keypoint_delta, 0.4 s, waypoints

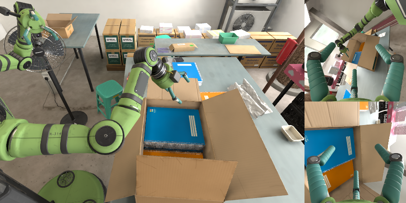R 128 465 519, 62 77 15, 67 -62 42, 102. L -426 288 640, 63 12 -77, -74 41 -54, 102. Camera 921, 2 71 70, 100 -3 0

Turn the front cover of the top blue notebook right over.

R534605516503499499502498499 L500500499
